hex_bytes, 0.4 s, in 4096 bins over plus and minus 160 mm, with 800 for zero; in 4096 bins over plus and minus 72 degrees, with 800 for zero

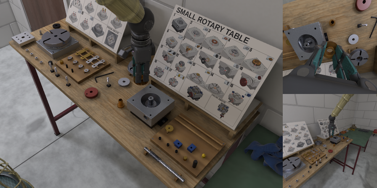R -1 652 743, 0 100 0, -26 0 97, 29. Base. Camera 1650, 0 71 70, 100 0 0

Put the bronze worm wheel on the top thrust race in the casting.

74E4D380D800800800D1C800800800
